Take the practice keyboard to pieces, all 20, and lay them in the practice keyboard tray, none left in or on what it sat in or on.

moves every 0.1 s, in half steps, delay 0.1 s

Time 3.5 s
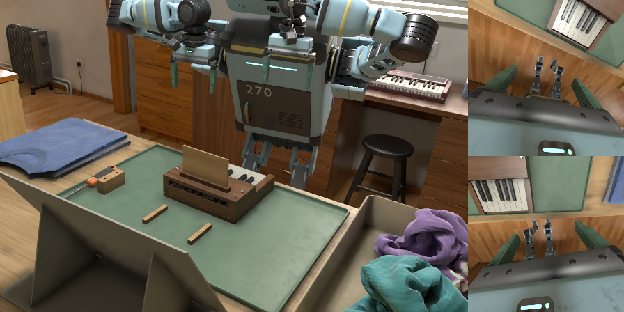C526 R479597562500600499406500535110e419556609 L545586550500600500407500536110e617546530

hold
R500492500e497526485 L500492500e492512491
R502476501499500502500e496558463 L500478503e481526479
R500464500e504566454 L499466502e475524477
R500466500e513556459 L500464500e477516484
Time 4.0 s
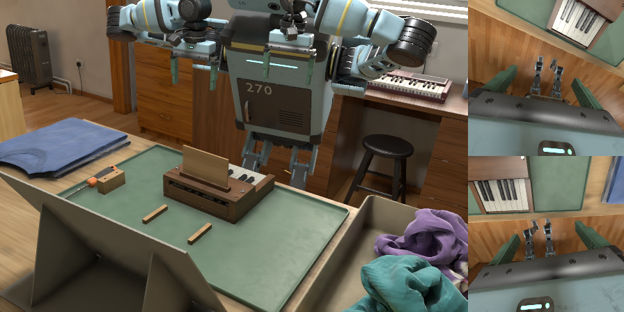C526 R479593562500600498406500535110e419561606 L545582550500600500407500536110e615549528

R500478500e513536475 L501476498e480518489
R500498500503500500500e507520488 L501496498e483528489
hold
hold
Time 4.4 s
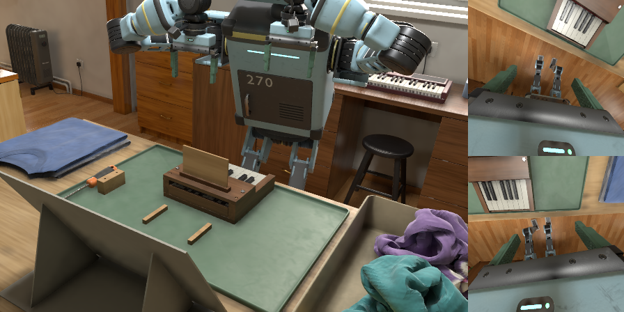C526 R479590562500600500406500535110e421570600 L545579550500600500407500536110e611554524

L499498502
hold
L500500500 B502501499
B510503493
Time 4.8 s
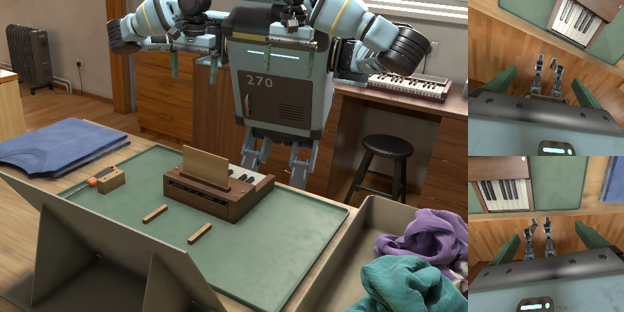C526 R479589562500600499406500535110e421570600 L545579550500600500407500536110e611554524

R500500497 B524506483
B539510472
B550512465
B555514462
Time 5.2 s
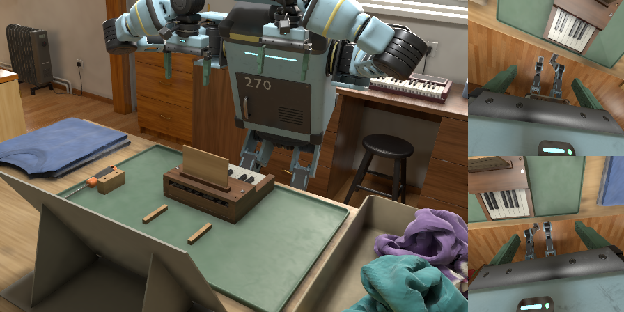C526 R473589555500600499409500541110e418569596 L538578539500600499409500542110e604553512

B555513463
B549512466
B539510472
B526507481
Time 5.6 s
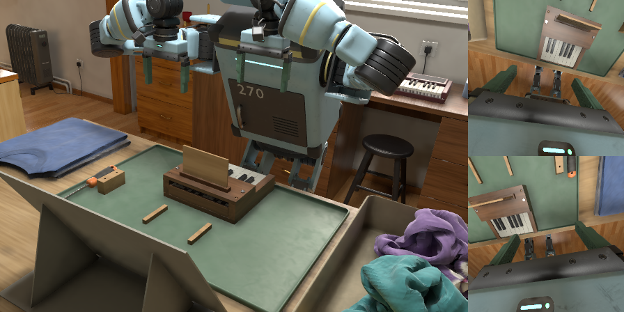C526 R460589540500600500414500550110e411569588 L524579517500600500414500551110e586554484

hold
hold
hold
hold
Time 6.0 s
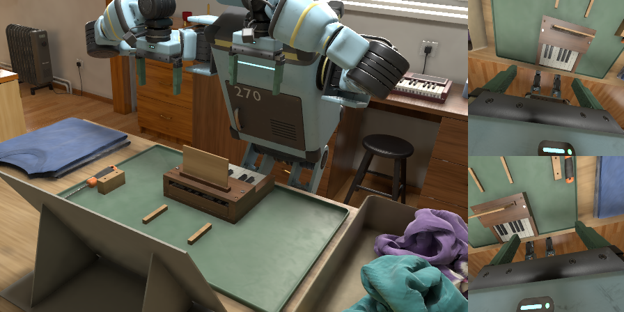C526 R458589538500600500415500552110e408570586 L521579514500600500415500553110e580554476

hold
hold
hold
hold
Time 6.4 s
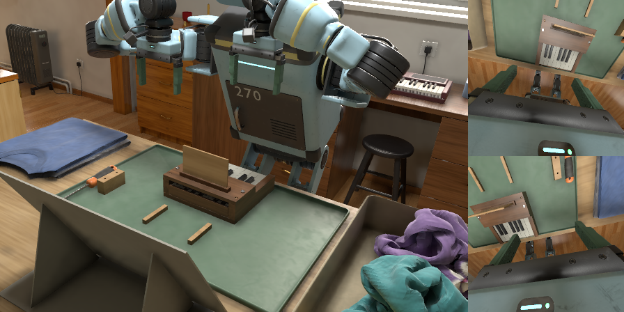C526 R458589538500600500415500552110e408569586 L521579514500600500415500553110e581554476

hold
hold
hold
R502500501
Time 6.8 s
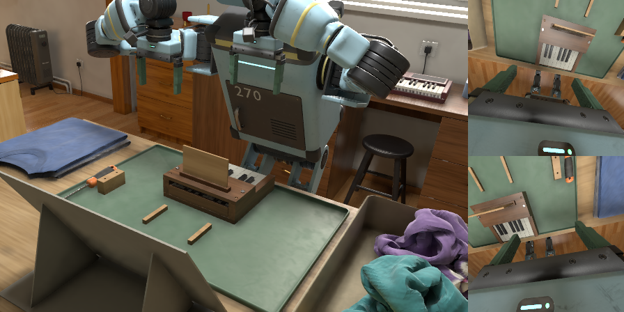C526 R458589538500600500415500552110e408569586 L521579514500600500415500553110e581554476

R504500501500500497500
R507502501501502493500
R512504502502504491500e498498506
R519504502502504488500e498496506
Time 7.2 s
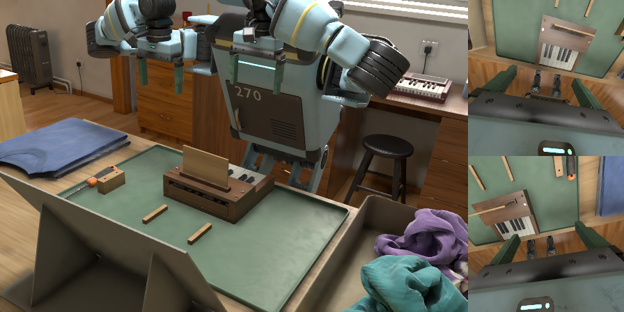C526 R459590538503600500415503553110e408570586 L521579514500600500415500553110e581554476

R523502503503504484500e498498506
R527504504504506480500e496504507
R530500504505510478500e496502507
R535500505506510477500e495504509
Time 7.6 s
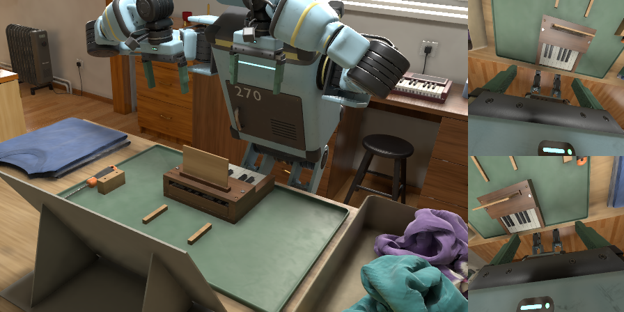C526 R464590539515599502418511557110e408570588 L521579514500600499415500553110e581554476

R540496505507512472500e494498513
R545492506508514468500e494502513
R546488504509518464500e494506513
R547484503512520460500e493504518
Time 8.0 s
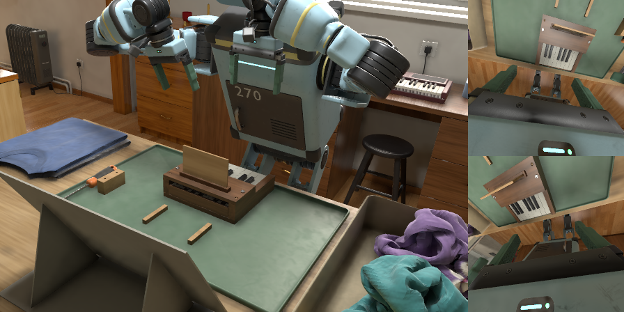C526 R473589540536593505428524565110e407570590 L521579514500600500415500553110e581554476

R548476501515522460500e493500518
R550468499517524457500e494502516
R548464495518528456500e492502522
R544452490521530452500e492502522
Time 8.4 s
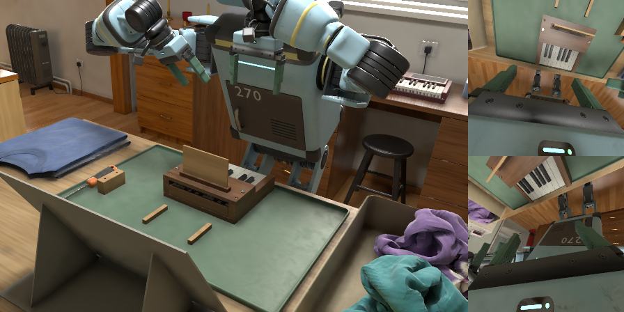C526 R484583540564577507450535579110e405570593 L521579514500600500415500553110e581554476

R538446485524532449500e493504521
R532440477528536448500e493508521
R521432468532540446500e492506525
R510430459536542444500e494504523
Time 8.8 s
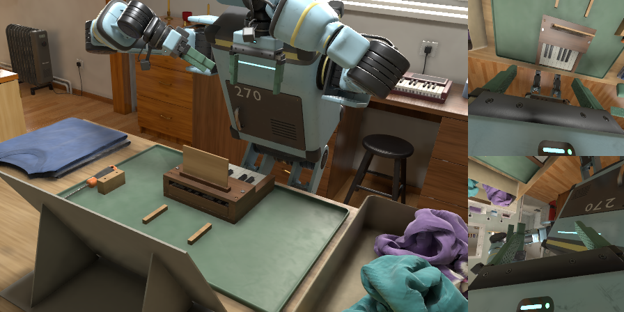C526 R492571537588548499485529594110e404571597 L521579514500600500415500553110e581554476

R495428449537544442500e494502526
R480428439541546441500e494504526
R463432431544546438500e493502531
R443442425546548437500e493508531
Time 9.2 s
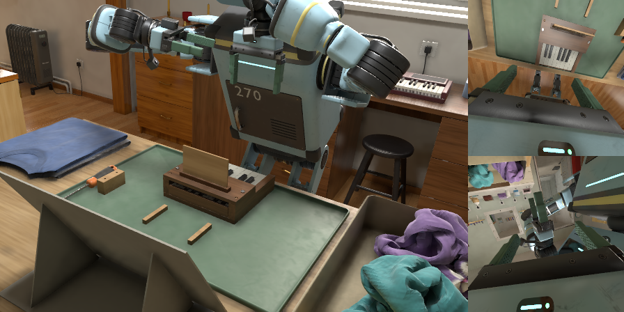C526 R490556525597510477523497597110e402571603 L521579514500600500415500553110e581553476

R424452419549550437500e496504527
R408468417553550435500e496506527
R391486418555552434500e496506530
R376508421556554432500e495508535
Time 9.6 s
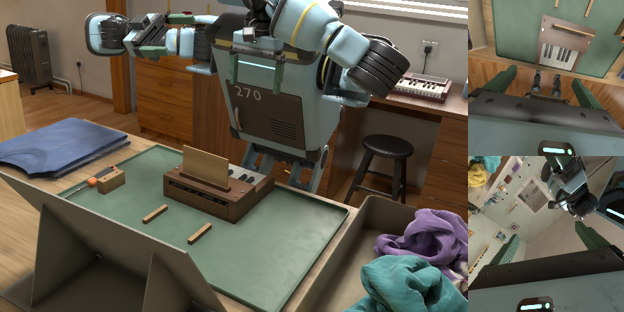C526 R473546507580483442542447574110e401572609 L521579514500600499415500553110e581553476

R363530431557554431500e496506533
R355554443559554432500
R354574457559554432500
R357594476559556432500
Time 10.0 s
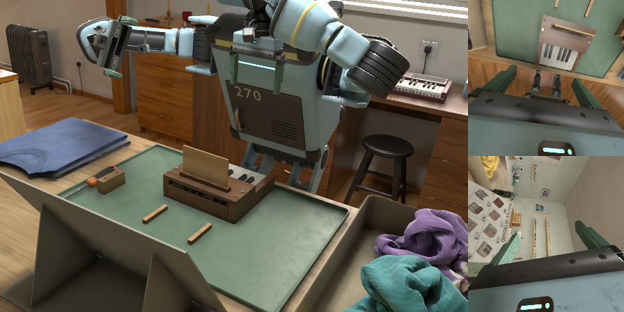C526 R443554493541486410523406525110e400573616 L521579514500600500415500553110e581554476

R362614495559556435500
R374626515560554440500e500504528
R388634532560552446500e501502521
R409638547561548454500e500506516
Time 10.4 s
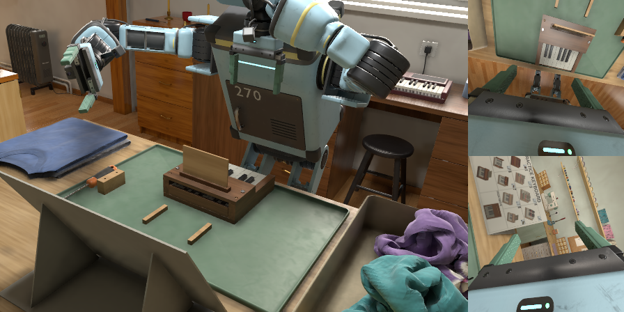C526 R412583494498525403472407477110e400574623 L521579514500600499415500553110e581553476

R426634558562540468500
R447622565564528482500
R466604563563514495500
R483584556563494508500e499500479
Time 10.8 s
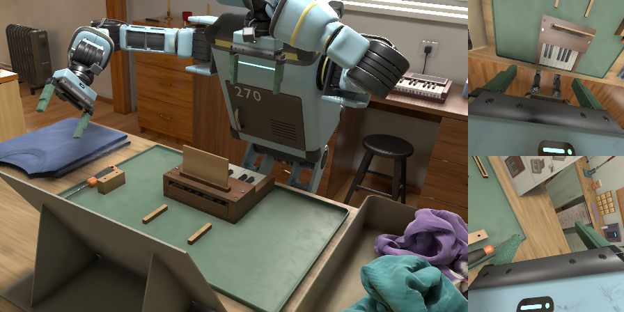C526 R399609506485566426451431448110e400574624 L521579514500600499415500553110e581554476

R496562543557478516500e500500469
R504542529547466518500e500498469
R508526519539460519500e501496464
R510516513534458518500e501498467
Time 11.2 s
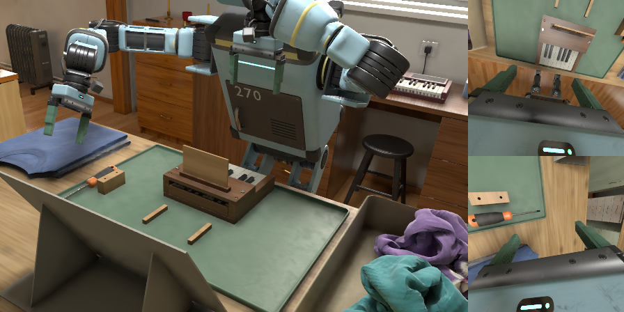C526 R399619513488585449470448420110e400574619 L521579514500600500415500553110e581554476

R512508507530456517500e502496466
R512510507528456513500e503498468
R512504505525456510500e504496467
R513504506524456509500e504498470
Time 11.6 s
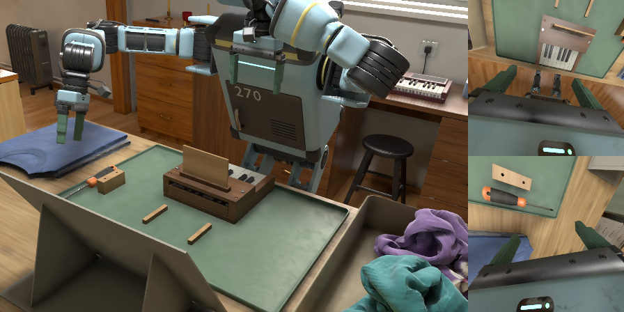C526 R402622515491594466504466406110e401574612 L521579514500600499415500553110e581554476

R516500506522456508500
R515502507521458507500
R513500506519460505500
R513498506519462502500
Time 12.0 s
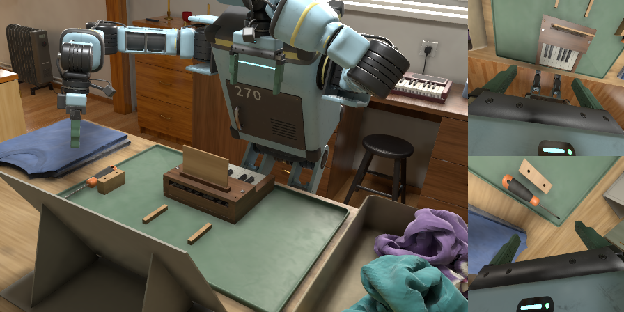C526 R405622517495598480539484410110e402573605 L521579514500600500415500553110e581553476

R516496506516462500500
R513496506514464499500
R513498506514466499500
R512496505513470500500
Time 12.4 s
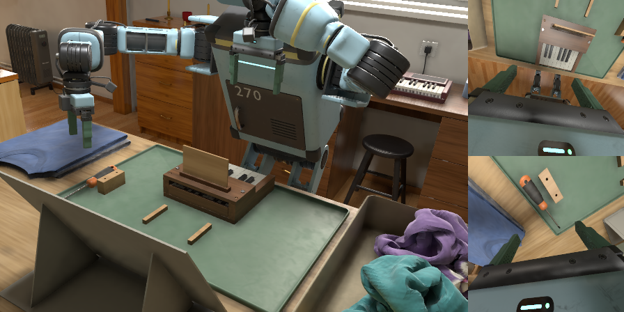C526 R408621518498599489560493421110e403572601 L521579514500600499415500553110e581553476

R512496505511472499500
R512496505510474498500
R511496506510476498500
R509496505508480496500
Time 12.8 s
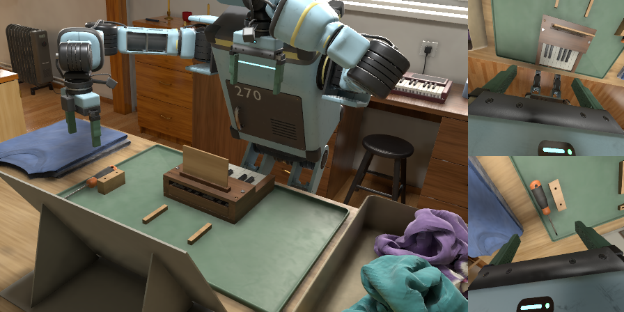C526 R410620519500600497576498435110e404572598 L521579514500600499415500553110e581553476

R509498502507482498500
R506498502505486497500
R506498502504488498500
R503498503503492500500
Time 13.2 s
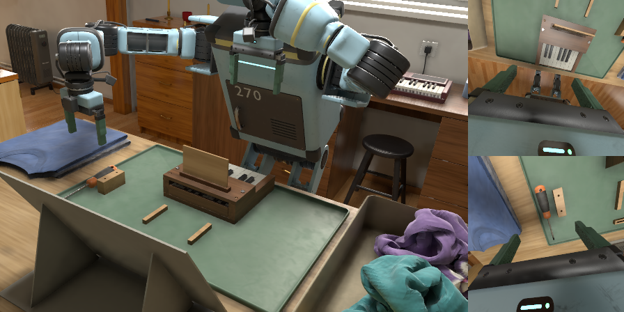C526 R412620520502600503583499444110e405571595 L521579514500600500415500553110e581553476

R503498500503494500500
hold
hold
hold
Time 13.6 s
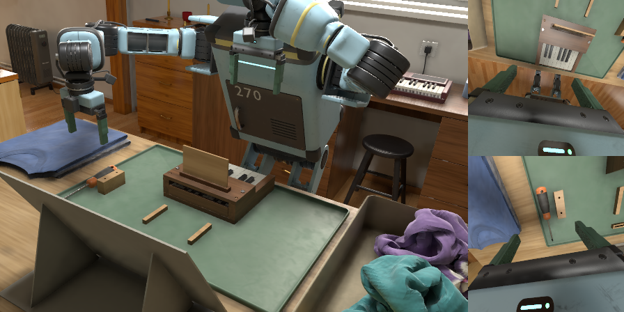C526 R412620520502600504585500448110e405571594 L521579514500600500415500553110e581553476

R500520503500500500496 L494506498500508503496e506492502
R500540503500500500460 L488512495499518504486e516490500
R500566503500500500460 L480522489498530509500e517490501
R500578500500500500460 L472532487497542513485e521500497
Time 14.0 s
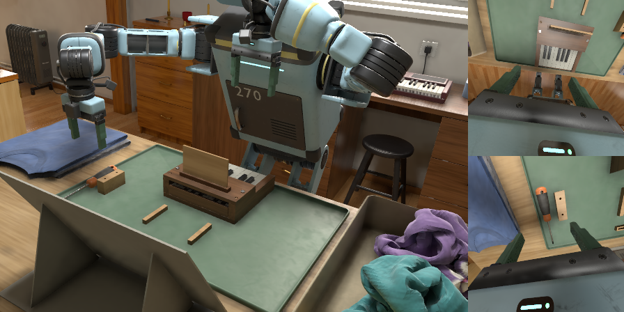C526 R412625520502600504585500448085e405573595 L519581513498600499420499561096e582552476

R502568501498498499460 L464542484496556517500e512522492
R500546500498498499469 L457550480495564522484e507548485
R500526500500500500500 L454554480497570523500e506562487
Re500512500 L454554480495572522483e506564487
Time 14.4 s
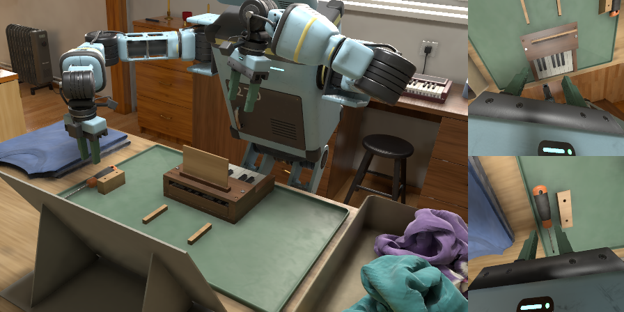C526 R412638520503600504586500448032e404579595 L511590509484599500453492588066e584557475

L454552480494572523500e506562489
L454554483494572523483e508566491
L456550484494572523500e504560495
L459550484495570522490e498556499
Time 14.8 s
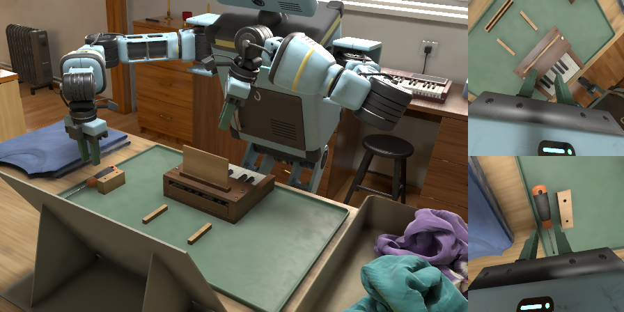C526 R412638520503600504585500448032e404580595 L500603505469594511514493599035e585574472

L465544486496560517500e501548498
L472536490497548516496e500538500
L479524493498534512500
L488516495496520507500
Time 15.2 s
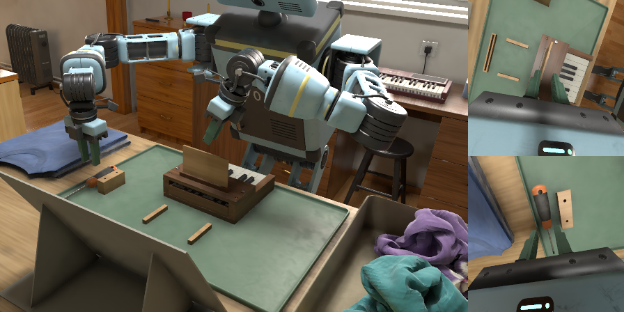C526 R412639520503600504585500448032e404580595 L494610503465591521547498588022e585581472

L494508498497510503500
hold
hold
hold
L499518502
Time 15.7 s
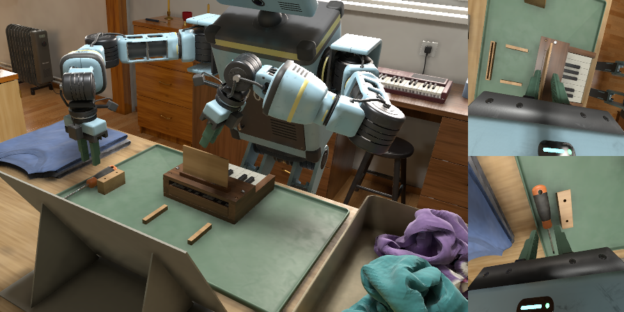C526 R412638520503600504585500448032e404580595 L493612502464591522553500585022e584583473

L497540503
L499560502
L500568500
L500564500
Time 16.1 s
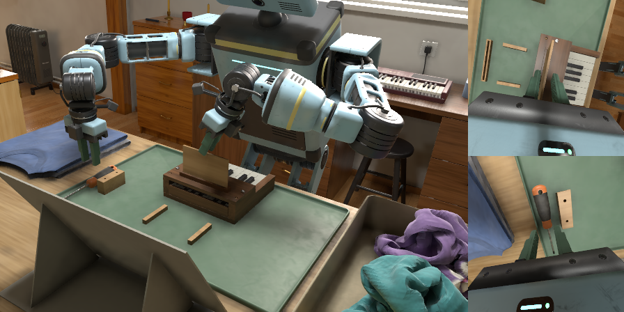C526 R412638520503600504585500448032e404580595 L492619503464591522553500585022e585587473

L500552500
L500530500
hold
hold
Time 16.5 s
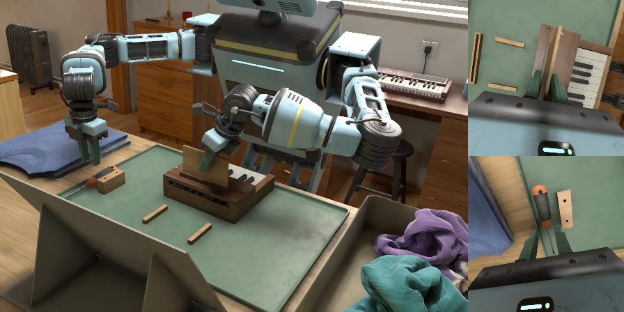C526 R412638520503600504585500448032e404580595 L492630503464591522553500585022e586593474

L500500500500500500478
hold
hold
hold
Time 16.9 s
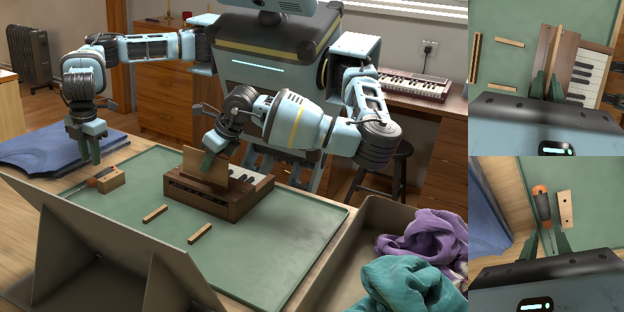C526 R412638520503600504585500448032e404580595 L492630503464591522553500585005e586593474

hold
hold
L498482499
L497466495
L485462477500500503500
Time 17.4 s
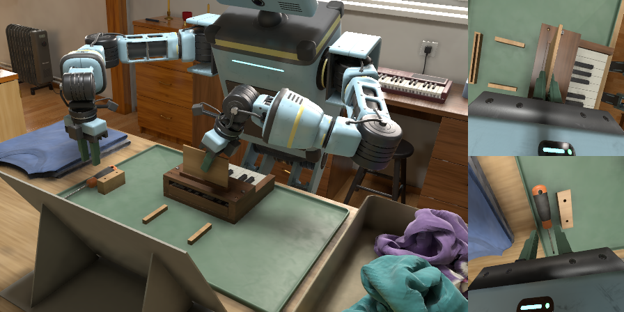C526 R412638520503600504585500448032e404580595 L492628503464591522553500585004e585591474

L468472453499500504500e486480499
L453490428501500506500
L442504410499500507500
L438514402499500507500
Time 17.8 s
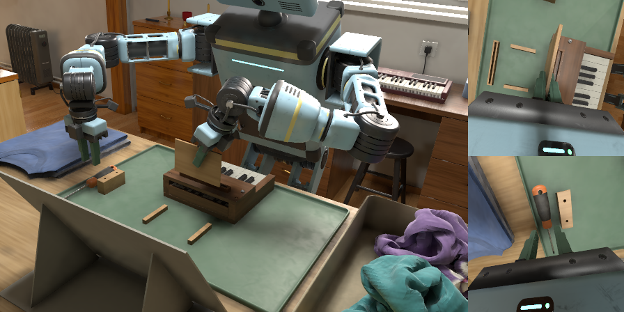C526 R412638520503600504585500448032e404580595 L485623491462589523553501585004e580590474

L435514400498500509500
L436518401498500509500
L440524406496498507500e434496518
L451548424498498506500e442506520
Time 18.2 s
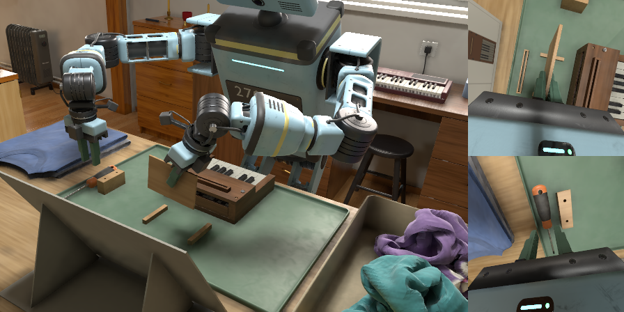C526 R412638520503600504585500448032e404580595 L473626472457587523554504584004e570591476

L465568445
L482570472497500503500
L493546489
L501526498
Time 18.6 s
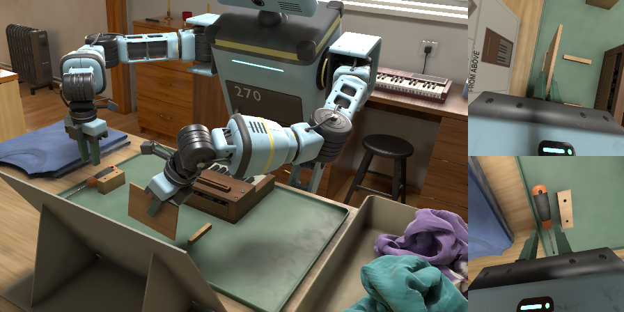C526 R412639520503600504585500448032e404580595 L465638460454586522553507584004e560594480

hold
L500502500
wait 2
L500502500
L501504498501498498500
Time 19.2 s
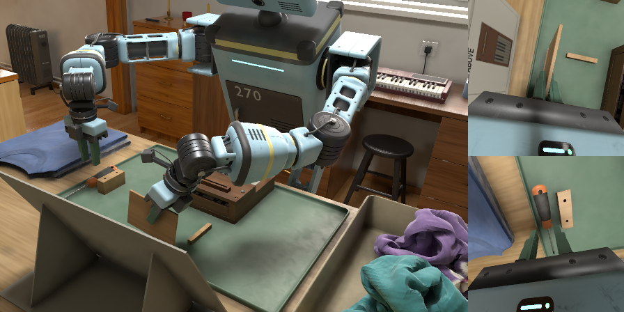C526 R412638520503600504585500448032e404580595 L465641459454586521553507585004e560595480

L501506498
L500506500
L500506500
L500506500
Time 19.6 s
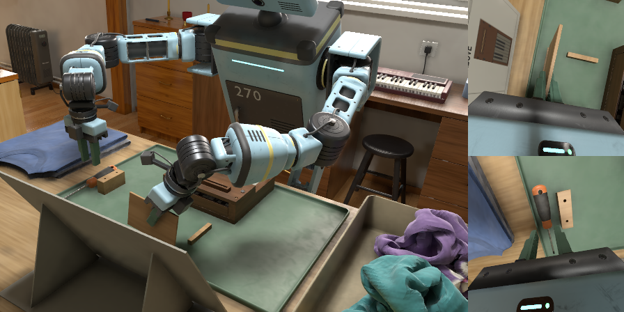C526 R412638520503600504585500448032e404580595 L465642459454586521552506585004e560596481

L500506500
L500506500
L500500500
hold
